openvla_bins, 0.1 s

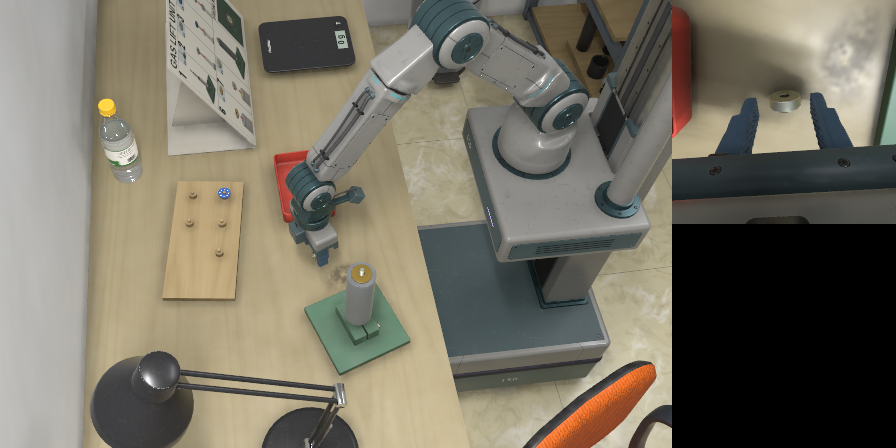R -40 50 1532, 2 52 85, 47 75 -47, 46. Camera 1341, 2 -55 -83

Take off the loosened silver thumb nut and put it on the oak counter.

129 128 127 123 118 135 107
